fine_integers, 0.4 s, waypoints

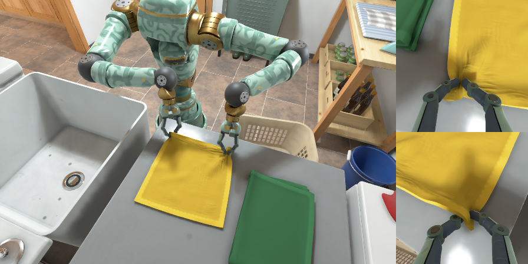R 380 157 879, 43 28 -86, 54 -84 0, 1, tips 0 1 96, 0 13 96. L 381 331 878, 50 8 -86, 16 -99 0, 0, tips 0 4 97, 0 -7 98. Camera 744 366 1405, -59 -21 -78, -35 94 2
37961,15747,87866,-27748,-8213,-7572,91,0,101,9564,0,1282,9621,38073,33069,87808,-29823,-2447,-8124,45,0,425,9674,0,-709,9774

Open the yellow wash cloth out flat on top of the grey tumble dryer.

36216,15681,86544,-27779,-8207,-7431,0,0,477,9329,0,511,9357,36277,33093,86632,-29750,-2702,-7969,0,0,-1155,8758,0,1636,8327
